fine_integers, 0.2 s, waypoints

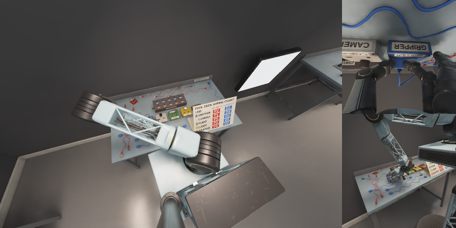R 566 145 910, 75 -1 -66, 5 100 4, 19, tips 0 -21 175, 30 96 176, 0 21 177, -30 95 176. Camera 3 176 1893, 49 -21 -85, -40 -92 0
56645,14493,90974,770,22904,215,1886,0,-2143,17479,3034,9571,17582,0,2073,17689,-3034,9511,17556

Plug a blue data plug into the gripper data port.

56739,14472,91089,766,22939,205,429,0,205,16464,3034,9556,17591,0,-1577,15897,-3034,9518,17549
